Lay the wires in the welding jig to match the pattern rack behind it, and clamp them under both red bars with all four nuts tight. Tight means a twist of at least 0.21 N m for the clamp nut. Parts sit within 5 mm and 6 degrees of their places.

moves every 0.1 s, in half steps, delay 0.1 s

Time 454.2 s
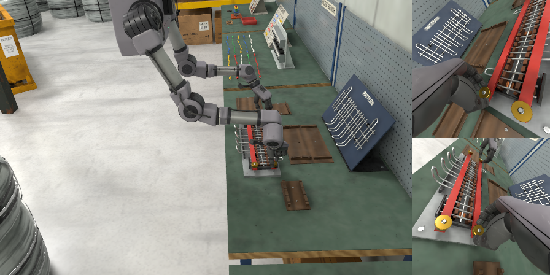C531 R557721554501600500534500594026t515526624i522567626m505567625r488543556l472540550e479647548 L561721671500600500418500558025t514473624i522432625m505434625r488457556l472460551e465654676

R501498499500494500500t500491500i501510500m500510500r500498506l500499504 L500500497501470499500t501508500i501492500m500491500r500501505l500501504
Ri501510500m500508500r500497506l500499504 L499500499t502508500i500495500m500493500r500503506
Ri500505501m500503501r500498507l500499505 Lt501504500i500499500m500498500r500502507l500501504
Rt500499500i500500501r500499505l500499504 L500500503500500500500t500500501i500502500r500501505l500501504
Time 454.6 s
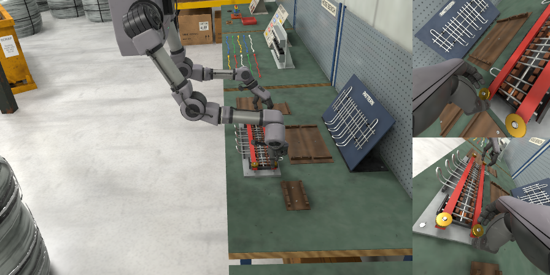C531 R557721554500600500530500595043t514518624i523577625m505576625r489540561l473539554e480647548 L561721670500600500410500543040t515480624i523425625m505426625r489459561l472461554e463655673

Ri500498500m500499500l500499504 Lr500500504l500501504
Rr500500502 L500502500l500501503
L500506500t500496499i500501500m500501500l500501502
Rl500500501 L500510503499498501500t501492498i500504499m500504499r500500499l500501499
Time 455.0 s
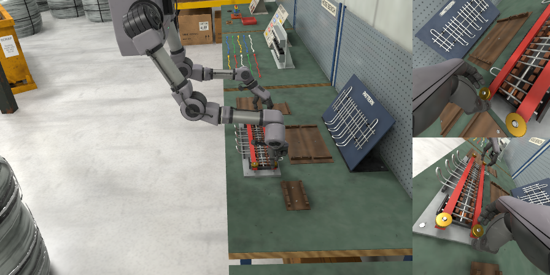C531 R557721554500600500530500595042t515518624i523575625m505575625r489540566l473538559e480647548 L561721671500600500410500543037t515480625i523427625m505427625r489460566l473462559e463655673

L499508501t500499500i500501500m500501501r500500501l500500501
L499504501500500500500
Lr500500501l500500501
L500500500t500499500i500501500m500502500
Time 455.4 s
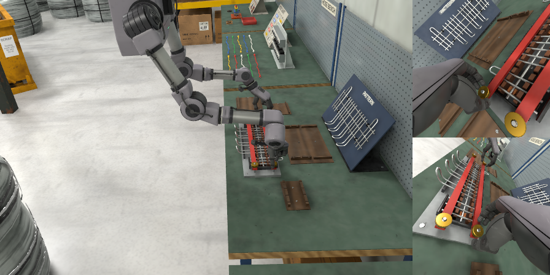C531 R557721554500600500530500595042t515518624i523575625m505575625r489540566l473538559e480647548 L561723671500600499409500542034t515477624i523429625m505428626r489460566l473462560e463655673

Lt500495500i500504500m500506500
Lt500494500
Lt500495500i500504500m500506500
Lt500495500i500504500m500506499
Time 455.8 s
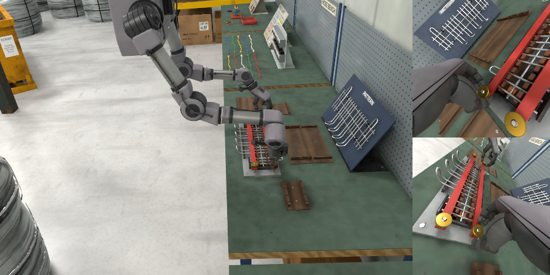C531 R557721554500600500530500595042t515518624i523575625m505575625r489540566l473538559e480647548 L561723671500600500409500542026t515473625i522432625m505434626r489460566l473462560e463655673

Lt500500499i500502500m500501499
Lt501483495i499507498m500508496r500500498l500500499
Lt504466486i499515495m500516492r500500497l500500497
Lt506456478i498522492m500522489r500500497
Lr500500497
